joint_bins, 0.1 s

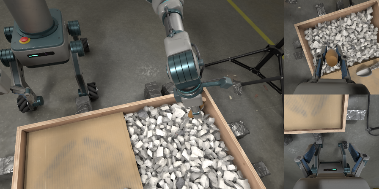R joints 87 20 -71 103 -121 101 -106, 522 -27 481, 0 0 -100, 0 -100 0, 96. L joints 91 51 -63 67 44 -82 -94, 693 539 496, 16 44 -88, 94 -34 0, 28. Torso joints 20. Camera 884 248 981, -50 22 -83, 29 95 8

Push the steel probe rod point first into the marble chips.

128 128 128 128 128 128 128 255 128 128 128 128 128 128 128 0 128
